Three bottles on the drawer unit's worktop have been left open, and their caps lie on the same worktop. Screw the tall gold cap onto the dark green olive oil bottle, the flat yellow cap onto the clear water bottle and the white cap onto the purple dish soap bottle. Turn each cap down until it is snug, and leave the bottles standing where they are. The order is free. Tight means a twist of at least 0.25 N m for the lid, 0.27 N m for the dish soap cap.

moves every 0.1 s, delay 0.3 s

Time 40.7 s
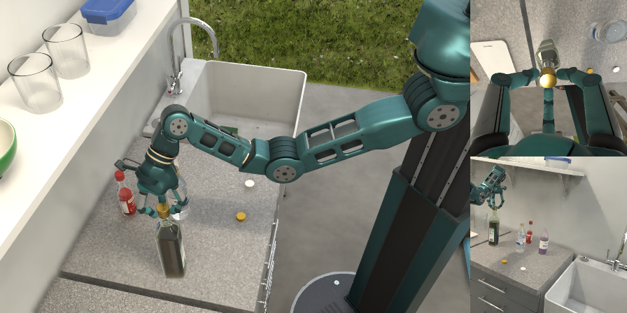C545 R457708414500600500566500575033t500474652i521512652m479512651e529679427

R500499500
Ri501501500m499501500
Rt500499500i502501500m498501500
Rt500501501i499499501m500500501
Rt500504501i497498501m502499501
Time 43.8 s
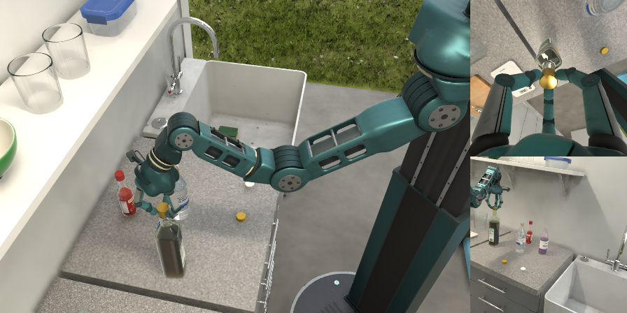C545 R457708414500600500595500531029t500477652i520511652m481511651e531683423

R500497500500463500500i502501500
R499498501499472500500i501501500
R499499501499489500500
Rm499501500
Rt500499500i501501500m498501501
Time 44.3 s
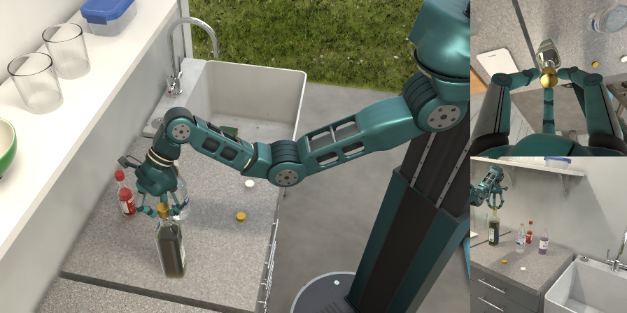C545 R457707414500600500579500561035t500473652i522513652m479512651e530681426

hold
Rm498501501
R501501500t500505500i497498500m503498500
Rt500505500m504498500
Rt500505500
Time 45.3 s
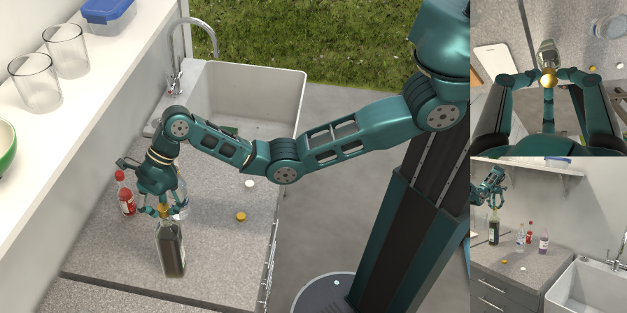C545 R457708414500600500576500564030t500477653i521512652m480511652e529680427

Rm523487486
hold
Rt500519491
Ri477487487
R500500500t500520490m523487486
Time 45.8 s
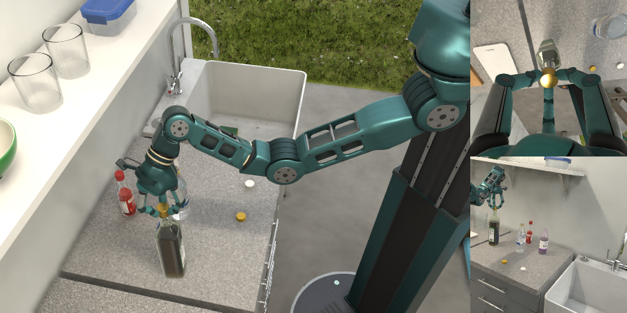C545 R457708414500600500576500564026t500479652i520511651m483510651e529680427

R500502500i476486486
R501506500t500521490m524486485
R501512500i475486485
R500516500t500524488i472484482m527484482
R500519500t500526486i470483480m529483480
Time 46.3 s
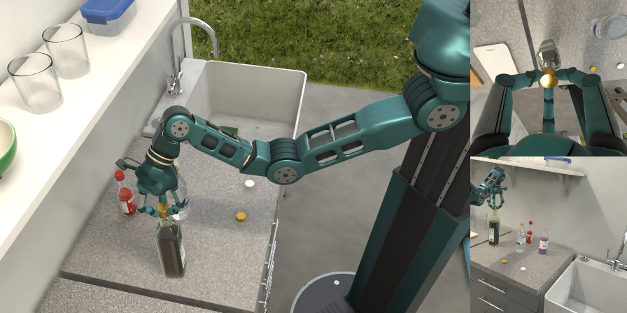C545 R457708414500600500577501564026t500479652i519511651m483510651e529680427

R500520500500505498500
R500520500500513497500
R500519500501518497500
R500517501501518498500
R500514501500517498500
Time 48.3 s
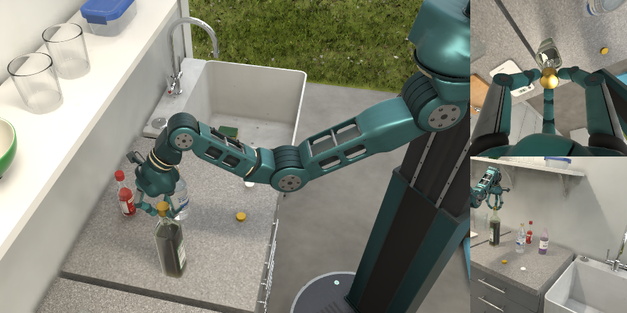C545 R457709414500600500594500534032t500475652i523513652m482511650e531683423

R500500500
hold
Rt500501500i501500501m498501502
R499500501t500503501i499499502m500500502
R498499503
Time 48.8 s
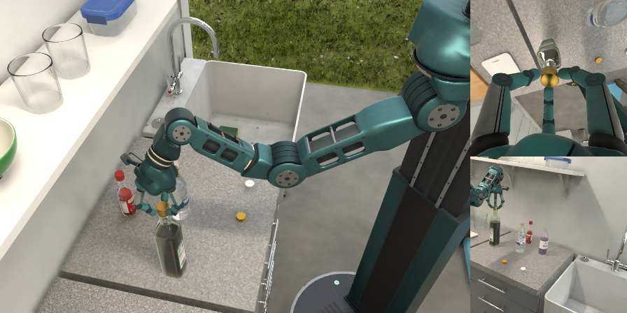C545 R457708414500600500588500548033t500475652i523514651m481511650e530681425

Rt500504501i497498501m503498501
Rt500505500i495497500m501499500
Rt500501500i495497500m500500499
R500501500t500506497i494496497m507496497
Rt500515493i483490491m519489490
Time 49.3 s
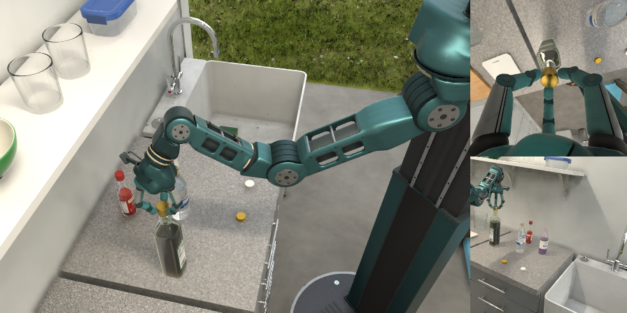C545 R456707415500600500588500548031t500478653i522513653m480511653e530681425

Rt500521489i477487485m526485485
Ri477487487
Rm524486486
hold
hold
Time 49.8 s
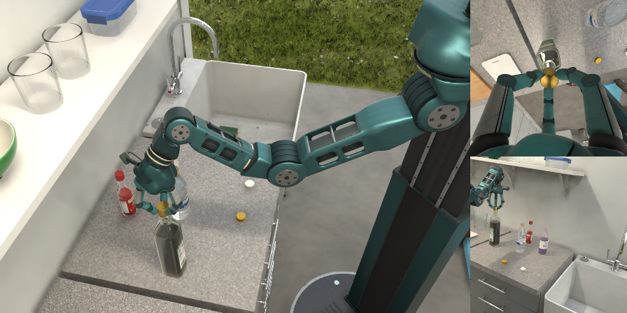C545 R456708415500600500588500548026t500480652i520511652m482511652e530681425

R500501500
R500503500
R501507500
R501511500t500522489i475486485m526484484
R500514500t500524487i472484482m529483481
R500518501t500526485i470483479m532481478
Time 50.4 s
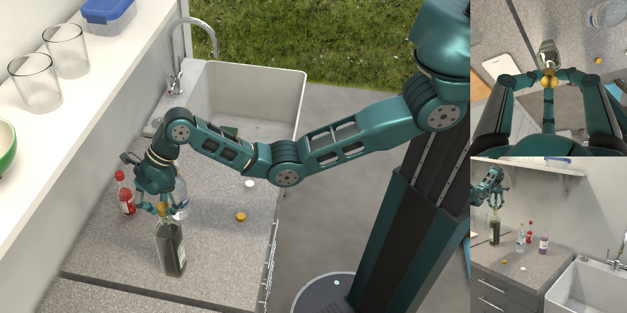C545 R456708415500600500588500548026t500480652i520511652m481511652e530681425

R501520501i469482479
R501521500
R500520500i470483481
hold
hold
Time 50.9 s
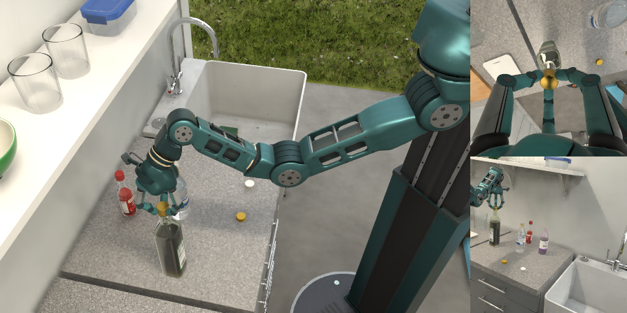C545 R456709415498600500588502548025t500480652i519511650m482511651e531682426

R500519500500504497500
R500519500500508497500
R500519500500509498500
R500518500500509498500
R500517500500508497500
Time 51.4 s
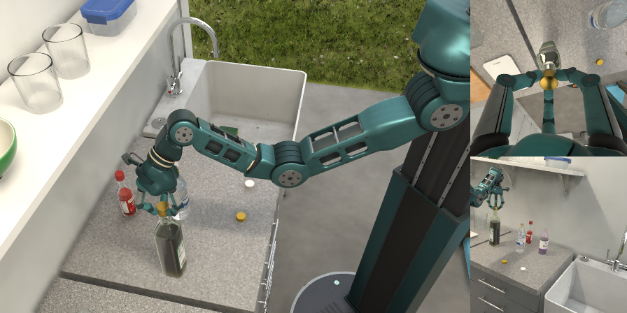C545 R456709415498600500589502546025t500480652i518511650m482511651e531682425

R500517500500508497500
hold
hold
hold
R500509500t500515494i484491492m517490492
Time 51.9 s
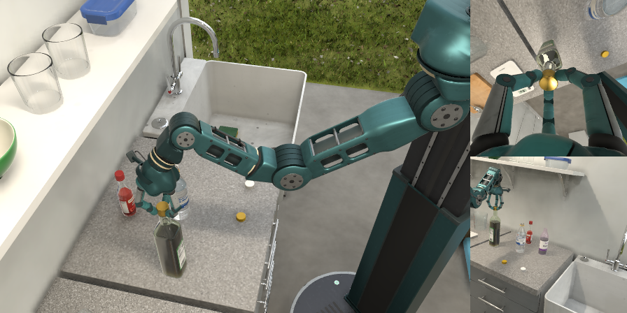C545 R456709415498600499594502533025t500479652i518511650m482510651e532683424

R500503500t500501500i499500500m501500500
R499501500501501498500t500499500i501500500m499500500
R499501500i501501500m499501500
Rt500498499i501501499m499500499
R501498500i501501500m499501500
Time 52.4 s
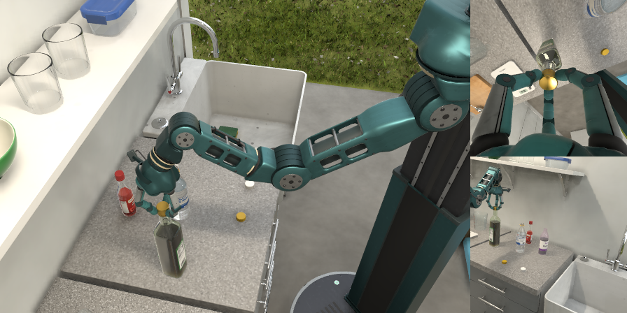C545 R457709415499600499595501532027t500478653i519511651m482510651e531683424

R501488500t500493499i505503500m495503500
R501480502500501501500t500494500i506503501m494503501
R511482512500502504500
R522489523499504507500i502501501
R527501527499503512500
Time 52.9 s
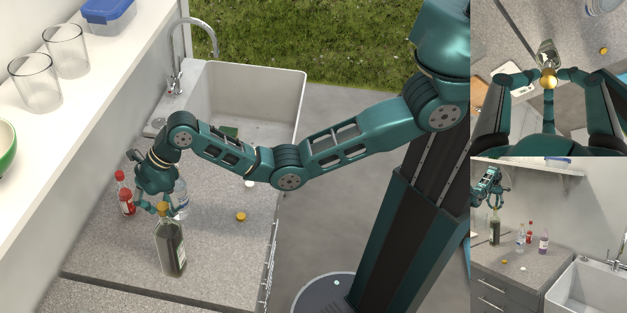C545 R457707415500600500595500531034t500475652i522513651m479512651e531682424

R527511525500501515500
R526517523502498516500
R523518521503496516500
R523519521505493514500
R524519522506490512500
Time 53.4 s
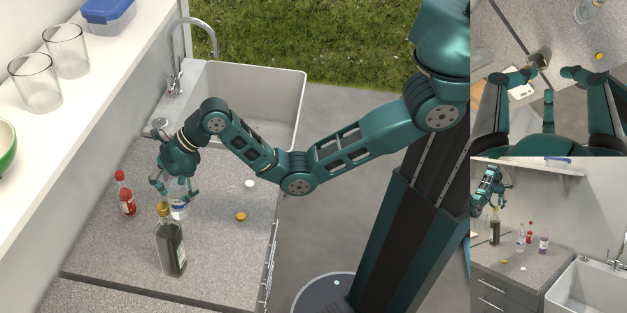C545 R466704426482598499595518527044t500470652i526515652m474515652e541695429

R526520523508487507500
R527521524509486502500
R526521524509485498500
R525522524508485495500
R524522523507487491500
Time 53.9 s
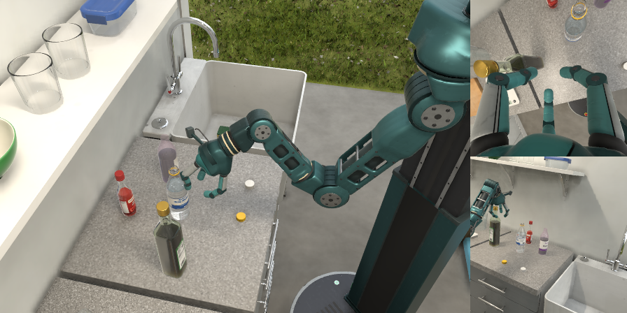C545 R479714438459591504582536544044t500470652i526515652m474515652e565712435

R524522523505489488500
R526523524503490486500
R526526524501492485500
R523528520500497488500
R519529515499501493500
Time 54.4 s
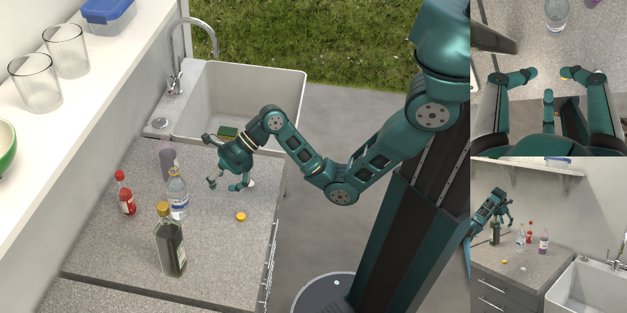C545 R493725451467594507571520568044t500470652i526515652m474515652e572715440

R512524508
R505517503
R501509501
hold
R500500500
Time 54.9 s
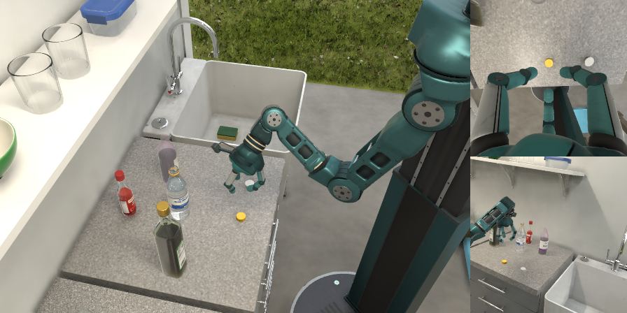C545 R504740461483598505569508572044t500470652i526515652m474515652e577716442

hold
hold
R500502500
R500508500e500508500
R500516500e499517500
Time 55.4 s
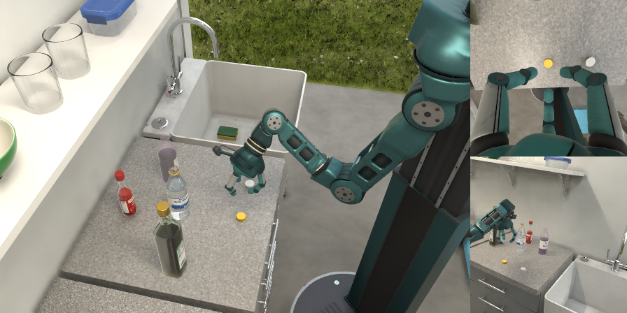C545 R505742461483598505569508572044t500470652i526515652m474515652e578717442

R500522500e500522500
R500526500e501522499
R500525500e501522499
R500522500e500521500
R500520500e500521500
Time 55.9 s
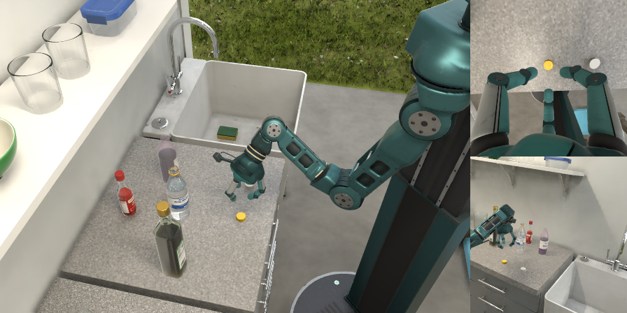C545 R505750461483598505569508572044t500470652i526515652m474515652e578723442

R500520500e500521500
R500519500e499521500
R500513500e497519501
hold
hold
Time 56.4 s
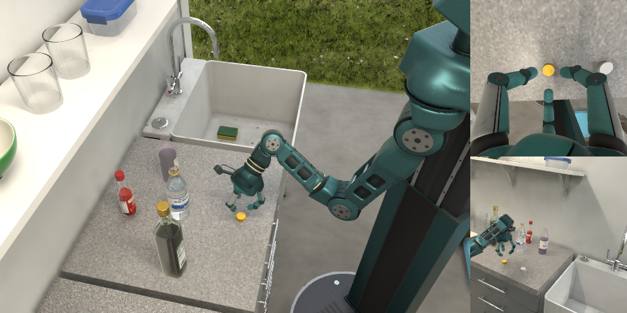C545 R505762461483598505569508572044t500470652i526515652m474515652e578735442

hold
hold
hold
R500510500499500495500
R499519500497501490500
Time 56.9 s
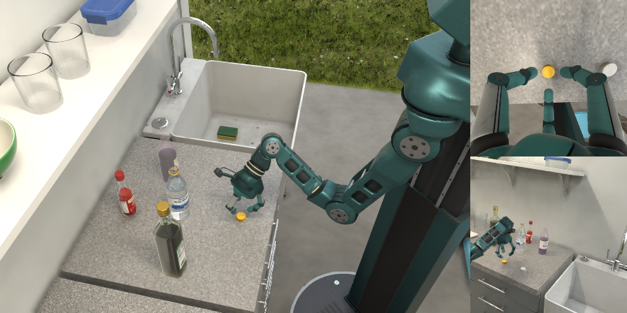C545 R505764461483598505569508572044t500470652i526515652m474515652e578739442

R498524500496501488500
R499524501497500490500
R500519501498500494500
R500512500
hold
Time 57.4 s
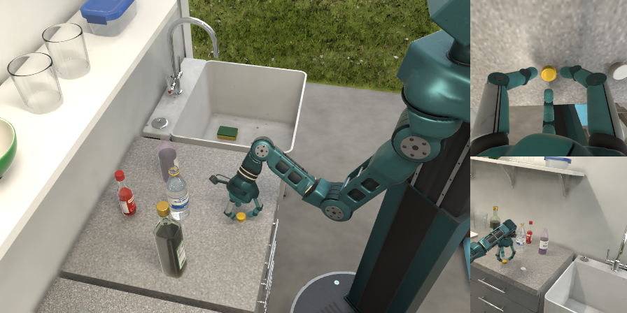C545 R505773461497600501571501571044t500470652i526515652m474515652e574738443

R501502500
hold
R500501500i500500501
Rt500502501i499499501m501499501
Rt500504500i497498500m503498500
Rt500504500i496498500m504498500
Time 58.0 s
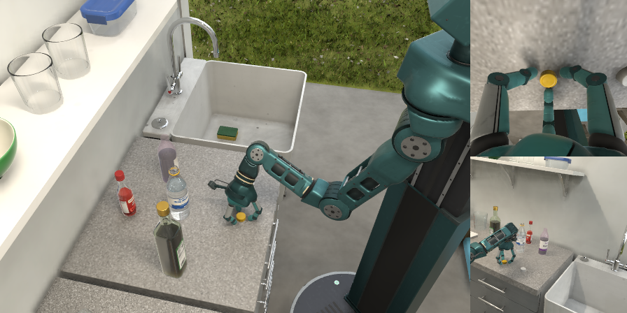C545 R505777461500600500571500571044t500470652i526515652m474515652e573737444

Rt500505500i495497500m505497500
Rt500505500
Ri496498500m504498500
Rt500505500i496498500m504497500
Rt500505500i496498500m504497500
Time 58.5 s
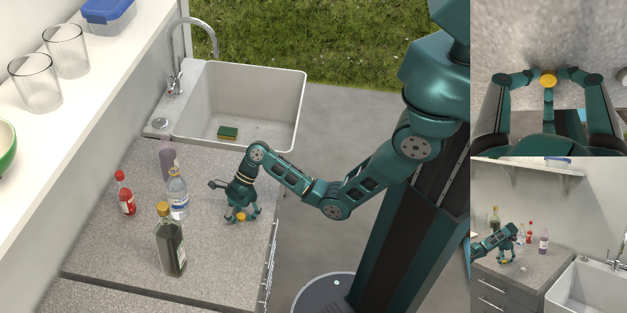C545 R505777461500600500571500571035t500475652i522513652m478513652e573737444

Rt500501500i499499500m501499500
Rt500509495i487492493m513492493
R500500500t500519490i475486485m525486485
R499490500501500502500t500526485i468482477m532482477
R497477500502499505500t500524486i469482478
R494467500503498509500t500523487m530483479
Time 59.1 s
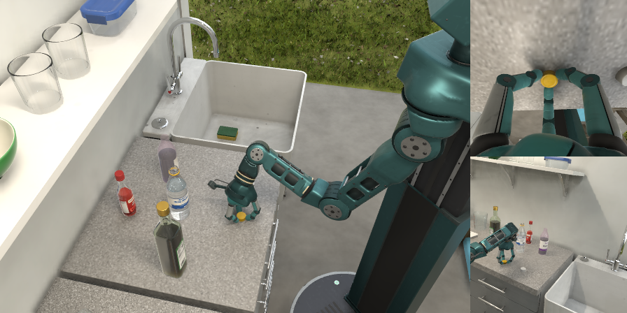C545 R505777461501600500571500571027t500480652i519511652m481511652e573737444

R490461501505497514500
R487463502506496516500
R484467502506495516500
R480466502507493515500
R475463503507492514500
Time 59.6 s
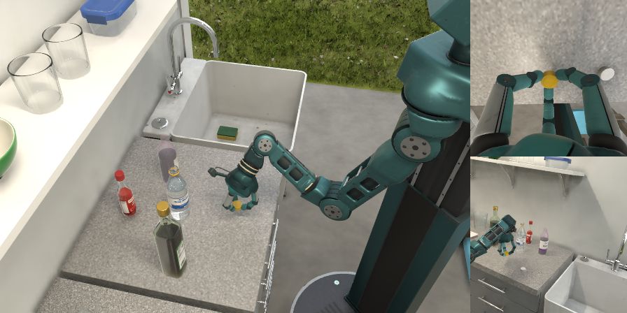C545 R501762462483598506567507574024t500481651i519511652m482510651e573737444

R470461503506491509500
R467460504505491503500
R465460504503491498500
R463461503501492495500
R462461503500494493500
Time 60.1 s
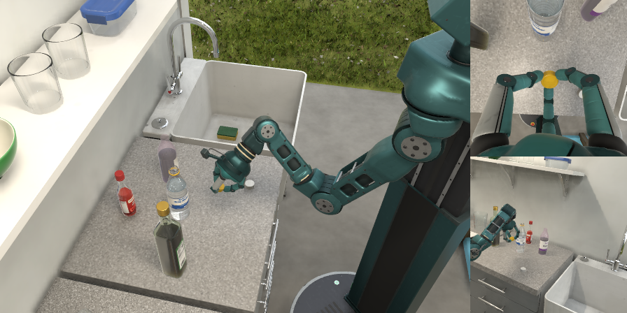C545 R487741463460591513554512583024t500481651i519511652m482510651e567734447

R463461503499495493500m530484480
R466465502499497496500
R470472502
R478483501500499502500
R486493501m530484480
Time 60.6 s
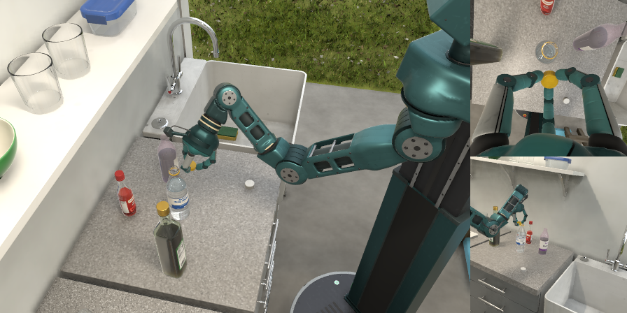C545 R467720465469595509544506590024t500481651i519511652m482510651e541712455

R493499500m530484480
Rm530484480
R500500500m530485480
Rm530485480
Rm530485480
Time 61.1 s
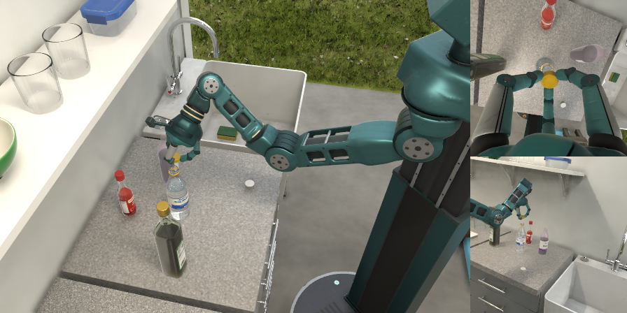C545 R458714465468594508543507590024t500481651i519511652m482510651e534700456

Rm530485480
Rm530485480
Ri468482478m530485480
R500501500m530485480
R500509499m530485480
R500518498m530485480
R500519499m530485480
R499516500m530485480
R499511500m530485480
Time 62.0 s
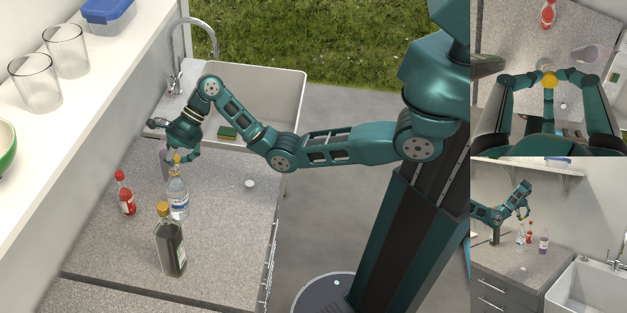C545 R458717465467594509543507590024t500481651i519511652m482510651e534701456

R499507500m530485480
R498503500m530485480
R497501501m530485480
R497500501m530486480
R497500501500500498500m530486480
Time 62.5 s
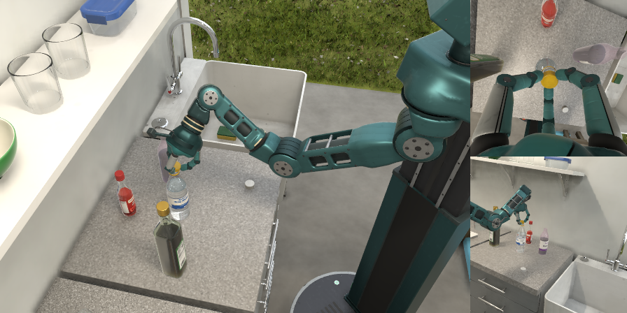C545 R458724465467594509543507590024t500481651i519511652m482510651e536705455

R497501501498500493500m530486480
R496501500497500489500m531486480
R496502501496500486500m531486480
R497503501496500485500m531486480
R498503501497500486500m531486480
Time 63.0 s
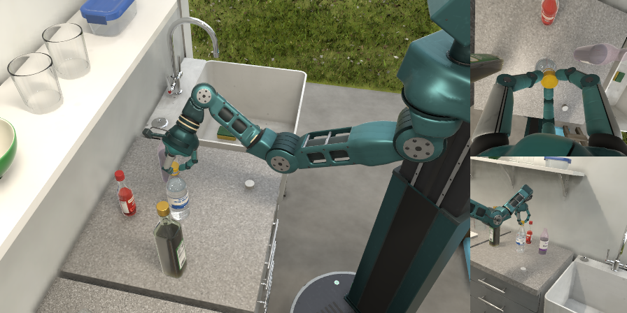C545 R456724465474596507543505590024t500481651i519511652m482510651e534701455

R499502500497500489500m531486480
R500502499498500493500m531486480
R501502500499500497500i468482477m530486480
R501502500m531486481
Rm531486481
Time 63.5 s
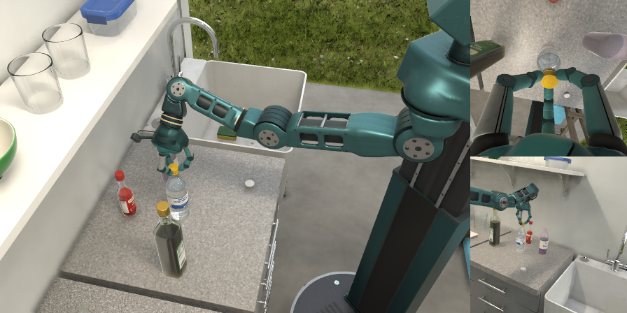C545 R455726465498600501544500590024t500481651i519511652m482510651e526681457

Ri468482478m531486480
Ri468482478m531487480
R500503500500500499500t501522488i468482478m531487480
R500506500t501522488i468482478m531487480
R500508500500502500500t501522488i468482478m531487480
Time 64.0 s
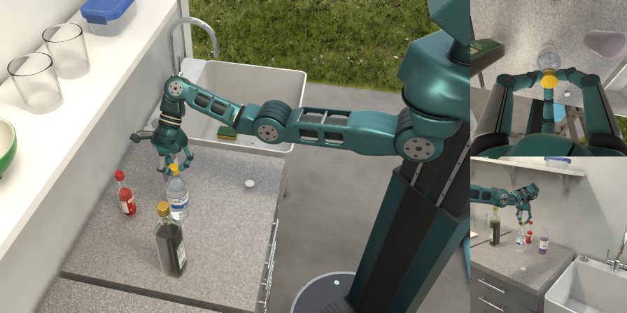C545 R456726465500600500544500590024t500481651i519511651m482510651e525677458

R501509500500515500500t501522488i469482478m531487481
R500509500500529499500t501522488m531487481
R500510500499537499500t501522488m530487481
R500510500499544499500t501522488m531487481
R501510500500550499500t501522488m531487481
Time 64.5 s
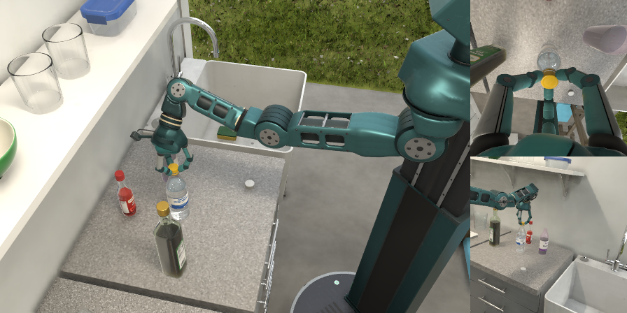C545 R455726466499600501557500582024t500481651i519511651m483510651e525680457

R500510500500552499500t501522488m531487481
R500510500499548499500t501522488m530487481
R500509499500529499500t501522488m531487481
R500509499500510499500t501522488m531487481
R500509499500502499500t501522488m531487481
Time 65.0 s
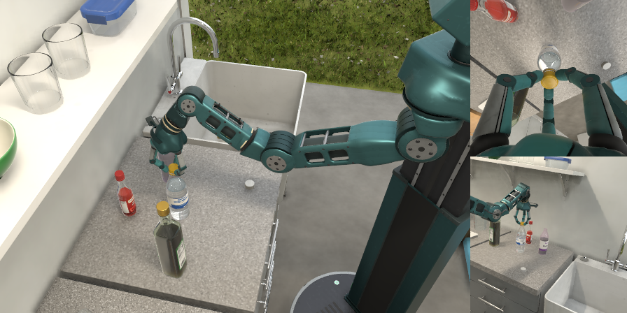C545 R455726466499600500599501511024t500481651i519511651m483510651e530696451

R501509500t501522488m531487481
Rt501522488m531487481
R500508500t500516492i477487486m522491488
R500504500t500505498i493496497m507497497
R501501500t500499500i500500501m500500501
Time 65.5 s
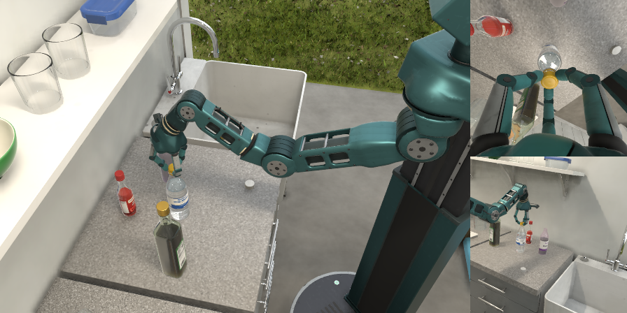C545 R455726466499600500600501494024t500481651i519511651m482510651e530698448

R501500500t500499500i501500500m499500500
R501499499t500498500i501501500m499501500
R501499500i501501499m499501499
R501499500500495500500t500497499i502501499m498501499
R501499501500478500500
